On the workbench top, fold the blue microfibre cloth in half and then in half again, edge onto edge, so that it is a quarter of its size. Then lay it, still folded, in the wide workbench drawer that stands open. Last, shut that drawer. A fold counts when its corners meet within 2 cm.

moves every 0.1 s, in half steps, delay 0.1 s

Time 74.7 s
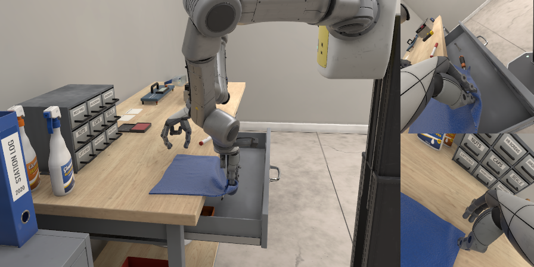C519 R474623583500600499401500517043t514521634i525580635m507581635r489543571e521513641 L519630521500600500483500401000t517461635i529448635m506446636r488454560e505502463

R515506467 Lt504466485
R518510457 Lt504466485
R519514454e494520455 Lt504466485
R518518457 Lt504466485
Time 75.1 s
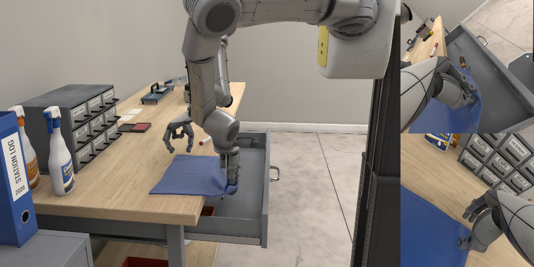C519 R477626574500600499401500517043t514521634i525580635m507581635r489543571e520516635 L519630521500600500483500401000t517461635i529448635m506446636r488454560e505502463

R515522465501500502500 Lt504466485
R510526481 Lt504466485
R505522496 Lt504466485
R503518503500500500500 Lt504466485
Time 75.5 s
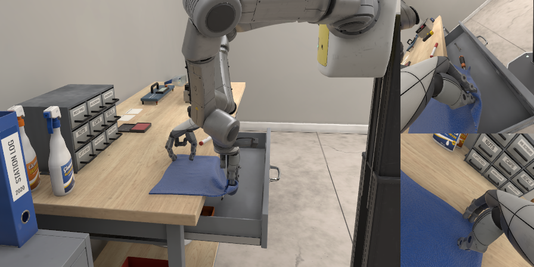C519 R478631569500600500401500517043t514521634i525580635m507581635r489543571e520521630 L519630521500600500483500401000t517461635i529448635m506446636r488454560e505502463

R503512501 Lt504466485
Lt504466485
Lt504466485
Ri500501500 Lt504466485
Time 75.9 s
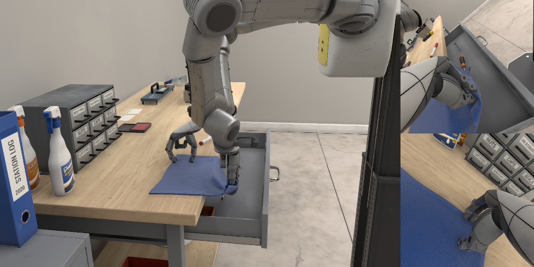C519 R478632569500600500401500517043t514521634i525580635m507580635r489543571e521523630 L519630521500600500483500401000t517461635i529448635m506446636r488454560e505502463

Lt504466485
Lt504466485
Lt504466485
Lt504467486i493512495
Rt500501500m500501501 Lt502480492i495503498m501503496r501501503
Lt499503498i498487501m501485500r501503507
Ri501501501 Lt497518499i500475501m501479500r500502507
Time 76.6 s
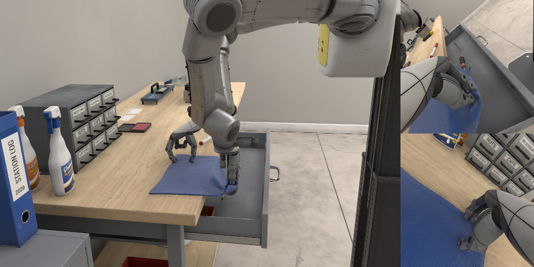C519 R478632569500600500401500517043t514521634i525580635m507580635r489543571e521523630 L519630521500600500483500401001t517459634i527442636m507442635r489455563e505502463

Lt496522500i499479500m500480500r500501506
Lt497518500i498483499m500484500r500500505
Lt499507500m500492500
Ri500502500m501501501 Lt500501500i499497499
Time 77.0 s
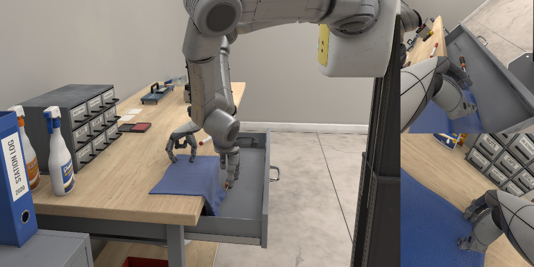C519 R478632569500600500401499517043t514521634i526580636m507580635r489543571e521523630 L519630521500600500483500401044t514480634i525420635m507420635r489456570e505502463

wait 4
Rm500501500
hold
Rm500502500 L500496500
L501484497
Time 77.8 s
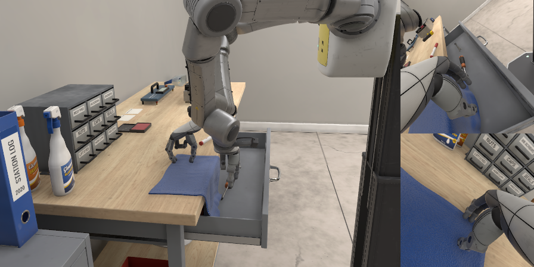C519 R478632569500600500401500517043t514521634i525580636m507581635r489543571e521523630 L519630521500600500483500401044t514480634i525419635m507419635r489456571e505501463

L500470496
Rt500501500m499501501 L495454491500496500500
Ri501502500 L487444488500488500500
L472444489500478500500
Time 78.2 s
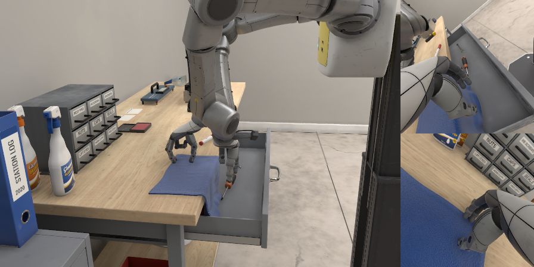C519 R478632569500600500401500517043t514521634i526581636m507581635r489543571e521523630 L517621519500600500487500401044t514480634i525419635m507419635r489456571e507493460

L460452489498468501500
L455468493500462500500
L454482498500462500500
L454488498500462500500
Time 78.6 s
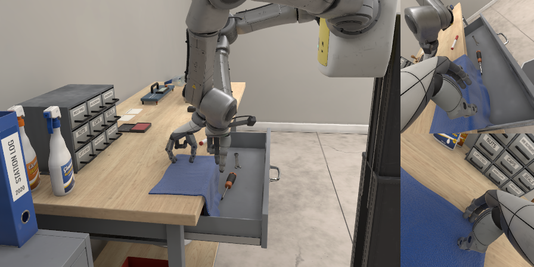C519 R478632569500600500401500517043t514521634i526581635m506581635r489543571e521523630 L508614517500600500513500401044t514480634i525419635m507419635r489456571e511488453

Ri500501500m500502501 L455492500500462500500
L457494499500462500500
L457496499501462502500
L458498501501462502500
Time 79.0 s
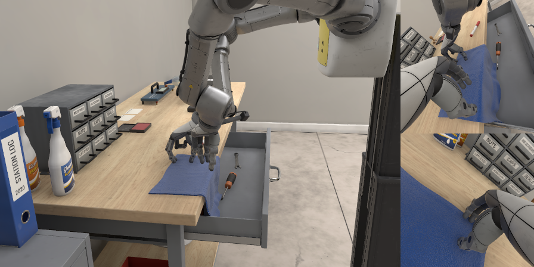C519 R478632569500600500401500517043t514521634i526581635m506581635r489543571e521523630 L497613517500600500543500410044t514480634i525419635m507419635r489456571e515491446

Rm501502501 L460502500501462502500
L460506502501462502500
L460508502501462502500
L461510504501462502500
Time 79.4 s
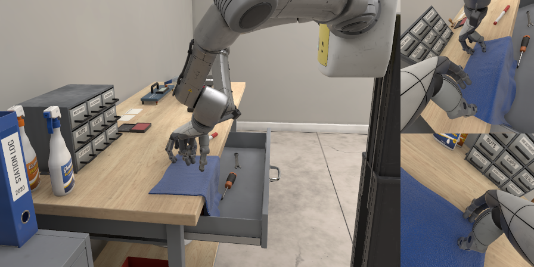C519 R478632569500600500401500517044t514521634i526581635m507581635r489543571e521523630 L488615517501600500566500425044t514480634i525419635m507419635r489456571e520501440

L461512504501462502500
L463514505499462503500
Ri500500501m500501500 L463516505499462503500
Ri500500501 L463516505501462502500
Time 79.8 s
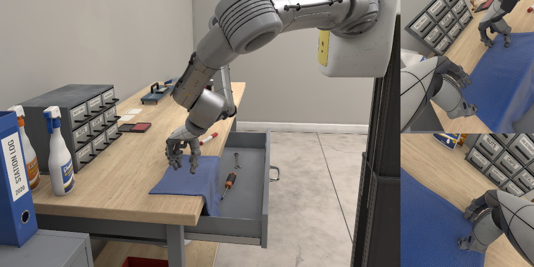C519 R478632569500600500401500517043t514521634i526581635m507581635r489543571e521523630 L481618517501600500582499443044t514480634i525419635m507419635r489456571e521511439

Ri499500500 L462516506501462502500
L464516507499462503500
L464514507499462503500
Ri501500500 L470512507499468503500
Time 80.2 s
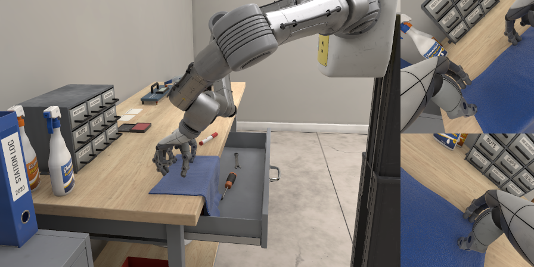C519 R478632569500600500401500517043t514521634i525581635m507581635r489543571e521523630 L473621518501600500595499469044t514480634i525419635m507419635r489456571e519519442

Ri501500500m500502501 L476510505499476503500e485520523
L484508504499482503500
L491504503500488500500
L497500503500494500500
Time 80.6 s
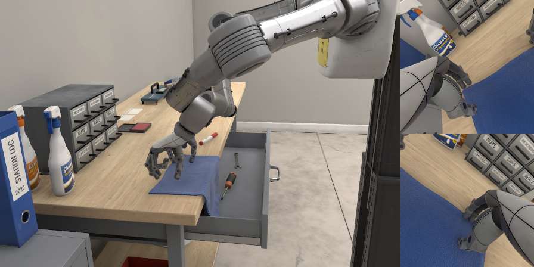C519 R478632569500600500401500517043t514521634i526581635m507581635r489543571e520523630 L468623518500600500598500483044t514480634i525419635m507419635r489456571e517522445

L501500502
Rt500500501
hold
L503500501
L502510499
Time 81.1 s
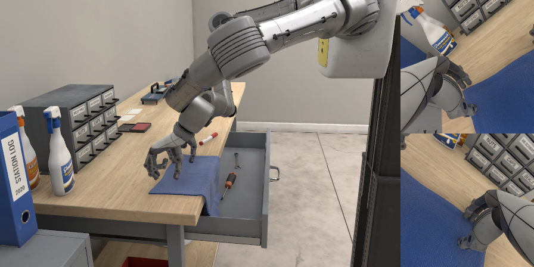C519 R478632569500600500401500517043t514521635i526581635m507581635r489543571e520523630 L468624518500600500599500483044t514480634i525419635m507419635r489456571e517522445

L502520499
Ri499500500 L501530497
Rt500500499 L502532499
L502526499
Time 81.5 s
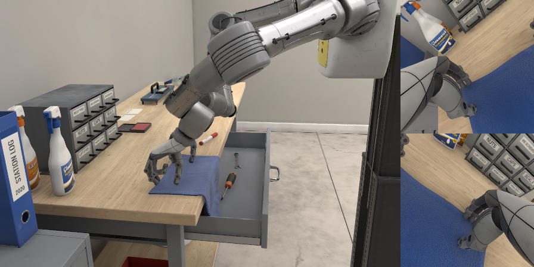C519 R478632569500600500401500517043t514521634i525581635m507581635r489543571e520523630 L468630517500600500599500483044t514480634i525419635m507419635r489456571e517526447

L502518499
L501512502
L501508504
Rm499501501
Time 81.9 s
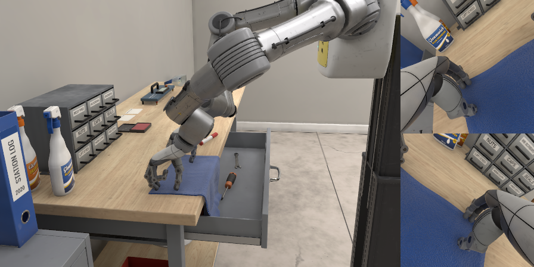C519 R478632569500600500401500517043t514521634i525581635m507581635r489543571e520523630 L468632517500600500599500483044t514480634i525420635m507419635r489456571e517528447

Ri501500500 L503504501
Lt500499500
Rt500499500 Li501500501
hold
R501504504m500501500 L501504502t500498500
R493504505 L493504503t500498499
R483504506e499500492 L484504504i501499500
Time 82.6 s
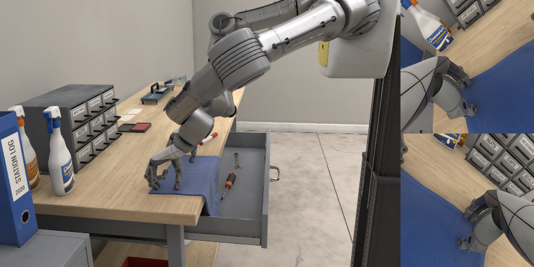C519 R477632569500600500401500517044t513520634i526579635m506580635r489543571e521523630 L467632517500600500599500483042t514480634i526422636m507420635r489456571e517528448

R472504506m501502501 L474504505i501497500m500499501
R462504508t500502500i500502501m501503501 L463504505t500498500
R454502509 L453504507i500496500
R447502511i500503501e500506487 L450504508i500496500
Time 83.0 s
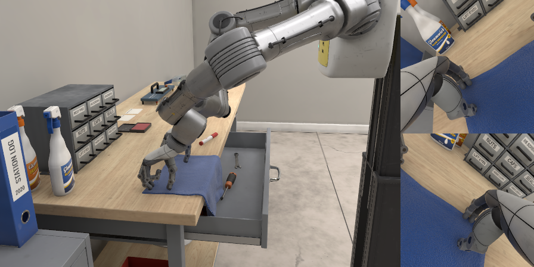C519 R469632571500600500401500517043t514520634i526579636m507580635r489543571e520523628 L459632519500600500599500483041t514479634i526421635m507421635r489456571e515528451

R445504512m500503501 L448504509m500497501
R444502510t500502500e504522492 L447504507t500499500i500496501
R446502509i500503500e506534498 L447502507m500496501
R445504512i500503500e507540497 L447504507
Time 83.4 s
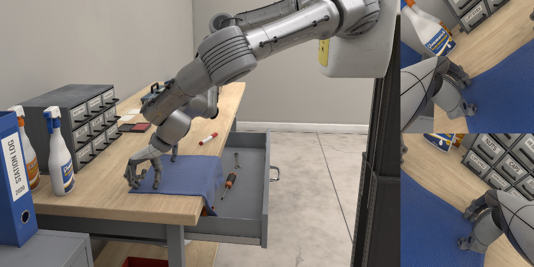C519 R459632572500600500401500517043t514521634i526580636m507581635r489543571e521525627 L449632520500600500599500483043t514479634i526419635m507420635r489456571e511527457

R445504512t500501501e511540494 L448504509
R445502512 L447504507
R445504512 L447504507m499497501
R445504512 L447504507
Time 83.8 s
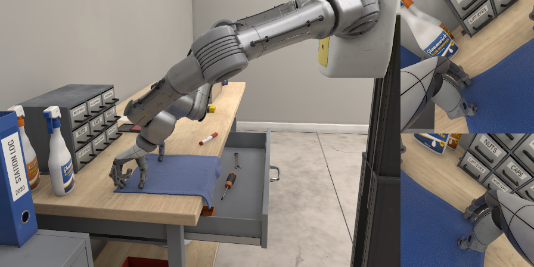C519 R447632574500600500401500517044t514521635i525581636m507581635r489543571e522531624 L438632521500600500599500483043t514479634i525419636m507419635r489456571e507528464

R446504509 L447504507
R446504509t500501499 L448504509m500497501
R454504509 L456504508t500500501i501497500
R465504509m499503501 L465504504
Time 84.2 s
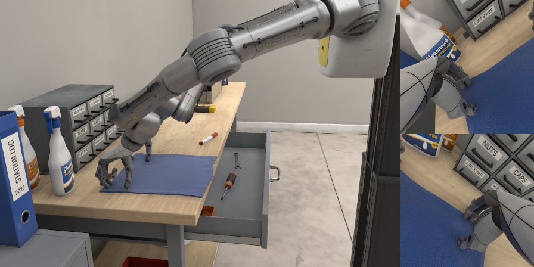C519 R436632575501600500401501517043t514521634i525581636m507580635r489543571e523535617 L427632523500600500599500483043t514479634i525419635m506419635r489456571e505530472

R477502507 L477504502
R485502506t500501500 L486504503
L494504502m500498501
R501500504 L500502500t500499499
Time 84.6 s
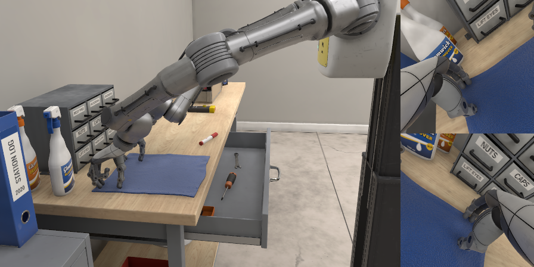C519 R431632576500600500401500517043t514521634i525581636m506581635r489543571e524538613 L423632523500600500599500483045t514480635i526418635m507419635r489456571e504532475

R503492503m501502501e496492495 L503494501
R504480505 L504482500m501498501
R508460505 L506464500i500500501
R520448508t500499500i500499500m500499500 L516450498i500502500m500501499
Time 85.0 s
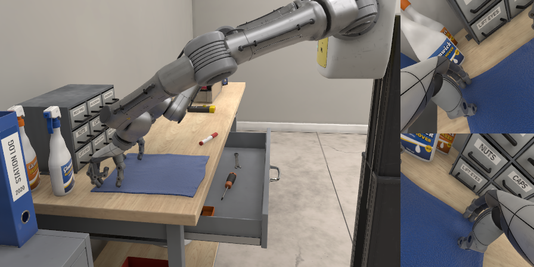C519 R431629576500600500401500517044t514522634i526583636m507583636r489543571e522533616 L422629523500600500599500483045t514478634i526417636m507417636r489456571e504529473

R544450514i500498500m500498499 L538450494t500501500
R569464519 L560460488m499502499
R581480523e498460565 L572474486m500501500
R583492522e505470558 L578490481
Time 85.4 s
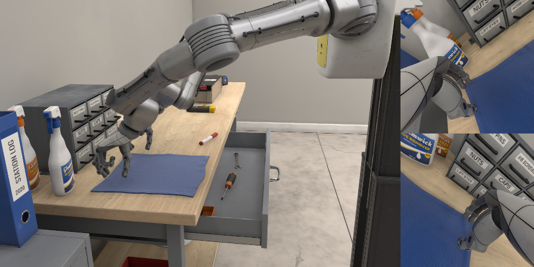C519 R443621579499600500401499517043t514521634i526581636m507581635r489543571e520521631 L432621521499600500599501483044t514479634i526419636m507419635r489456571e506520463

R583498522e508480555 L578498480
R581498523e508488550 L576500480
R570498521e510490543 L565498486
R556498518e507494530 L552498491
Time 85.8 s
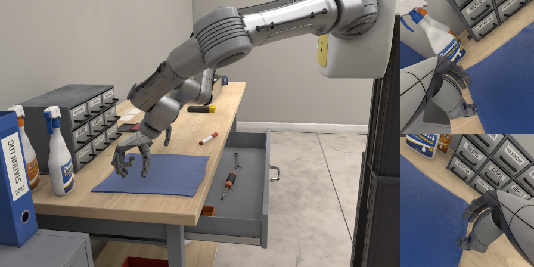C519 R458620583499600500401499517043t514521634i526581636m507581635r489543571e522517642 L447620516499600500599501483044t514479634i526419636m507419636r489456571e511517453

R541500512 L538498494
R529500508 L526498495
R517500504 L514498497
hold
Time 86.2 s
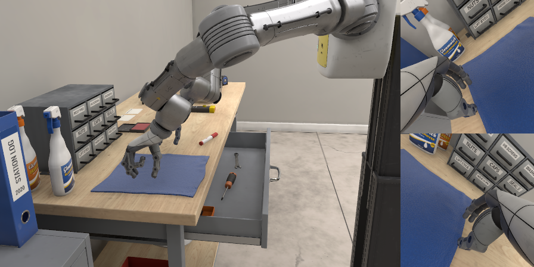C519 R465620585500600500401500517043t514521634i526581636m507581635r489543571e523517646 L452620515500600500599500483044t514479634i526419636m507419636r489456571e513517450

hold
R501500502 L503500503
R494510502 L498510505
R487524500 L488524509
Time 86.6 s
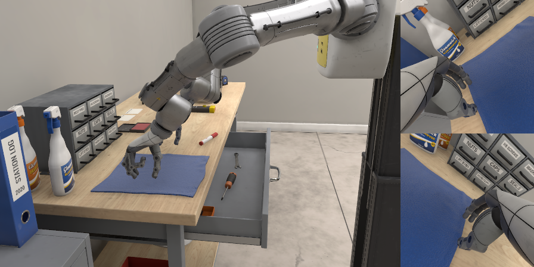C519 R464621585500600500401500517043t514521634i526581636m507581635r489543571e523518645 L452621515500600500599500483044t514479634i526419636m507419636r489456571e513518450

R482538498 L485538510
R483542500e498538473 L486544507
R492538501 L493538505
R498526501 L499526503
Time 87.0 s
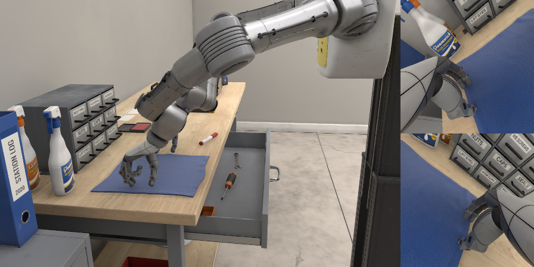C519 R460630585500600500401500517043t514521634i526581636m507581635r489543571e523524641 L448630517501600500599500483044t514479634i526419636m507419636r489456571e511524455

R504518500 L503518503
R505512502 L504512500
R503508503 Li499500500
hold
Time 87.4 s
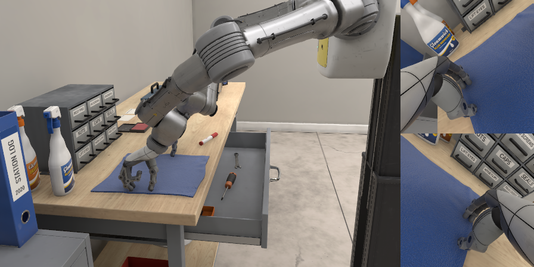C519 R460632585499600500401499517043t514521634i526581636m507581635r489543571e523527641 L449632517500600500599501483044t514479634i526419635m507419635r489456571e511526456

L503506501
Ri500499499 Li500501500
Rt500501500i500497499m500499500 Lt500499500i500502500m500502500
R501506502t501504500i500495500m500496500 L501506502t501496500i500505500m500505500
R497506503i500496500 L499506503
R497506503t501505500i500496500m500496500 L498506501i500505500m500505500
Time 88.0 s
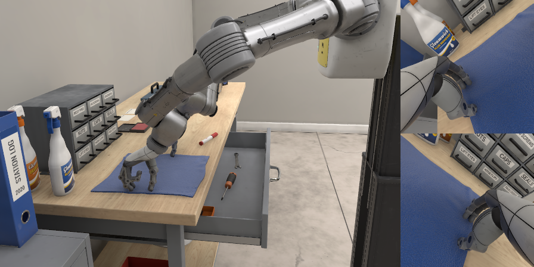C519 R460632585499600500401499517041t514521634i526578635m507579635r489543571e523527640 L448632517499600500599501483041t514479634i526421635m507422635r489456571e511526456

R497506503i500496500m500496500 L498506501t501496500i500505500m500504500
R497504503t501504500m500496500 L498506501i500505500m500504500
R497506503t501505500i500496501m500496501 L498506501t501496500i500505500m500504500
R495506504i500496500m500496501 L498506501t501496500i500505500m500504500
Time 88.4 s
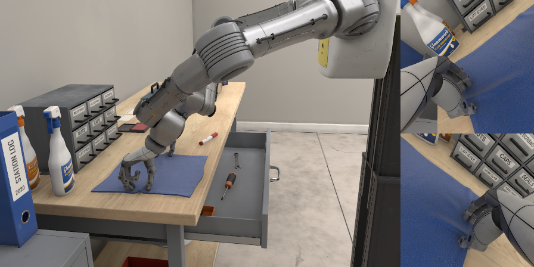C519 R459632585500600500401500517033t514524634i526574635m507574635r489543571e523527640 L447632517499600500599501483033t514476634i526426635m507427635r489456571e510526457

R497506503t501505500i500496500m500496501 L497506503t501496500i500505500m500504500
R497506503t501505500i500495500m500496500 L497506503t501496500i500505500m500504500
R497506503t501505500m500495500 L498506501t501495500i500505500m500504501
R497506503t501506500i500496500m500495500 L498506501t501495500i500505500m500504501
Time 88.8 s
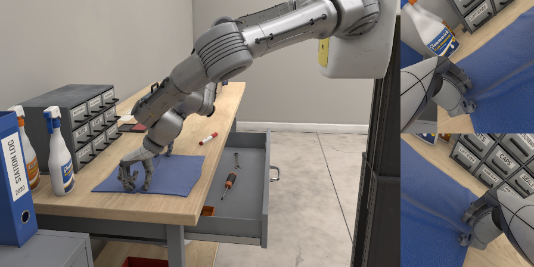C519 R457632585500600500401500517024t515528634i525568635m507568635r489543571e523528640 L445632517500600500599500483024t515473634i526432635m507432635r489456571e510526458

R497506503t501506500i500495500m500496500 L498506501t501495500i500505500m500504501
R497506503t501506500m500496500 L498506501t501495500i500505500m500505500
R497506503t501506499i500496500m500496500 L496506501t501495500i500505500m500505500
R495506504t501507500i500495500m500496501 L496506501t501495500i500505500m500505500
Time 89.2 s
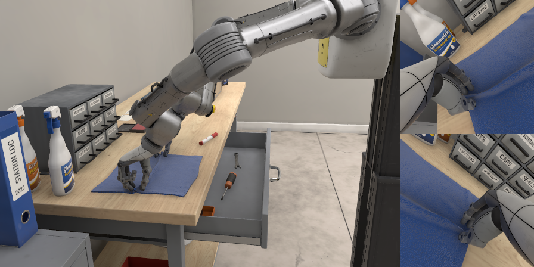C519 R456632585500600500401500517014t516533635i525563635m507563635r489543571e523528639 L444632518500600501599500483014t515468634i526438635m507438635r489456571e509526459

R497506503i500495500m500496500 L498506501t501494500i500505500m500505500
R499506503t501506500i500496500m500496500 L501506502t501494500i500505500m500505500
Rt500502499i500495500m500495500 Lt501493500i500506500m500505500
Ri500494500m500495500 Lt500498499i500506499m500506499
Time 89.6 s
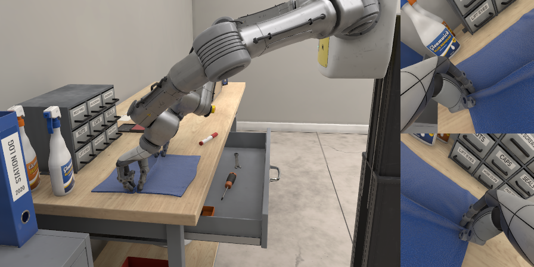C519 R455632586500600500401500517008t516534636i526558636m507558635r489543571e523528639 L443632518500600500599500483007t516466635i526443636m507442636r489456571e509526459

Ri500494499m500494500 Lt501495499m500504499
Rt501504499m500496499 Lt502483496i498506498m499507497r500500499
Rt502516496i498495498m499494497r500500499 Lt503472491i496510496m498510494r500500497
R503502503t503527491i497491496m498490494r500500497 L503502501t504465486i495513494m498514492
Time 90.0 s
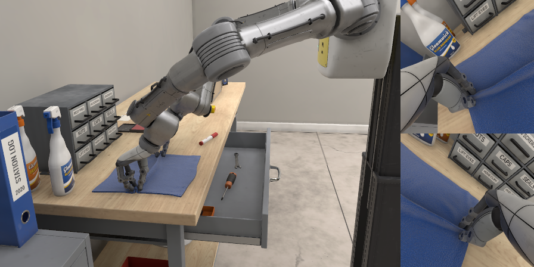C519 R455632586500600500401500517004t516533635i526552635m507555636r489543571e523528639 L443632518500600500599500483003t516465635i526446636m507445636r489456570e509526459

R501496504t504534487i496488495m498487492e499494496 L500496500t504467487i496514494r500500497
R497486503t504532487r500500497e496486495 L496486501t504468487r500500497
R494472502t504532488r500500497 L494472502t504469487r500500497
R493454503t504531487r500500497 L493454505t504469487i494514494m498515492r500500497
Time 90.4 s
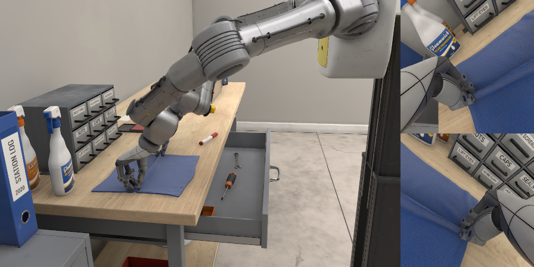C519 R454630586500600500401500517000t516537634i525552635m506554635r489543568e523525639 L442630518500600500599500483000t517461635i528448635m507446635r489456566e509524459

R491442505t504531487m499487492r500500497 L493440505t504468486r500499497
R488430507t504531487i496486494m499486492r500501497e493448505 L489430504t504468487r500499497
R485426506t504531487r500501497e490442497 L485426506t504468487r500499497
R482422504t504531487r500501497 L482422504t504468487
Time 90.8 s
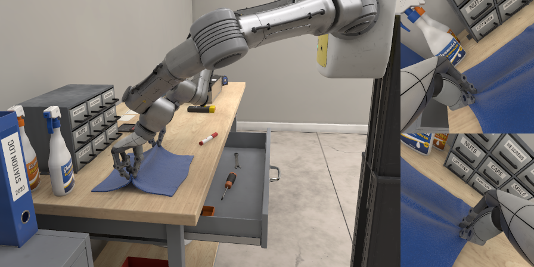C519 R451618586500600500401500517000t516537634i525552635m505555635r489544564e521514641 L439618518500600500599500483000t517461635i528449635m506446636r489455563e508515457

R482424504t504531487i496487494r500501498 L484424504t504468486r500499498
R484424504t504531487r500501498 L484424504t504468486
R485426506t504531487r500502499e499448498 L485426506t504468486r500499499
R489434504t504531487e500452494 L487434505t504468486e495464504
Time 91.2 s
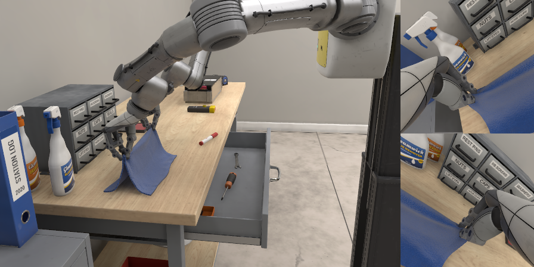C519 R447602587500600500401500517000t516537635i525551635m505554635r489545561e521502642 L435602519500600500599500483000t517461635i528449635m506446636r489454560e509506456

R491448505t504531487e500464494 L491448505t504468486
R493462505t504531487 L495462504t504468486
R495474504t504532487 L497474503t504468486
R499484503t504532487 L499484503t504468486
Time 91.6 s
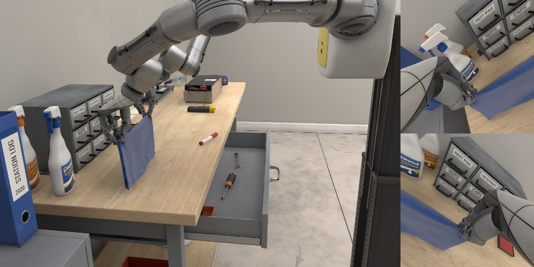C519 R445592587500600500401500517000t516537635i525551635m505554635r489546561e521496642 L433592519500600500599500483000t517461635i528449635m506446636r489454560e509501456

Rt504532487 Lt504468486
Rt504532487i496487494m500486492 Lt504468486
Rt504532487 Lt504468486
Rt504531487 Lt504468486
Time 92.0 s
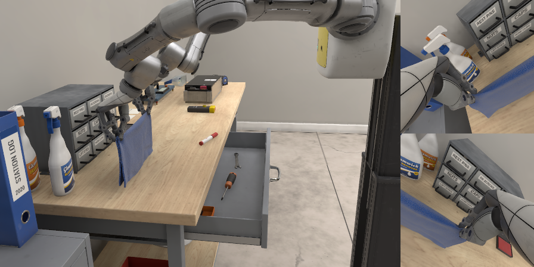C519 R444591588500600500401500517000t516537635i521552635m507554635r489546561e521495642 L432591519500600500599500483000t517461635i528449635m506446636r489454560e509500456

Rt504533487i501486494 Lt504468486
Rt504533487 Lt504468486
Rt504533487 Lt504468486
Rt504534487m497487493 Lt504468486
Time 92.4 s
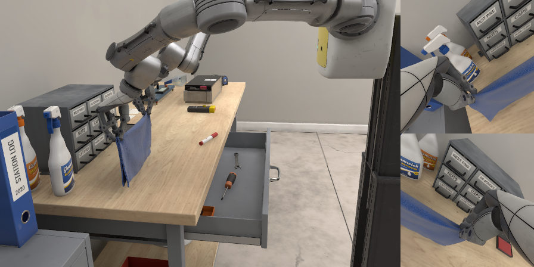C519 R444591588500600500401500517000t516536635i526550634m508553635r489546561e521495642 L432591519500600500599500483000t517461635i528449635m506446636r489454560e509500456

Rt504534487i495489495 Lt504468486
Rt504534486m497486493 Lt504468486
Rt504534486 Lt504468486
Rt504534486 Lt504468486
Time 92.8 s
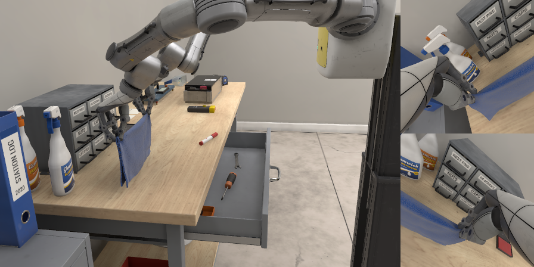C519 R444591588500600500401500517000t516536635i526550634m508553635r489546561e521495642 L432591519500600500599500483000t517461635i528449635m506446636r489454560e509500456

Rt504534486 Lt504468486
Rt504534486m498486492 Lt504468486
Rt504534486 Lt504468486
Rt504534486 Lt504468486
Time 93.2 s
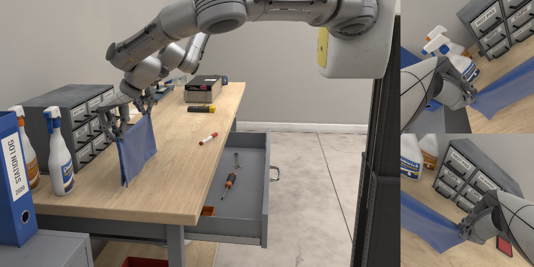C519 R444591588500600500401500517000t516536635i526550634m506552635r489546561e521495642 L432591519500600500599500483000t517461635i528449635m506446636r489454560e509501456

Rt504534486 Lt504468486
Rt504534486 Lt504468486
Rt504534486 Lt504468486
Rt504534486 Lt504468486
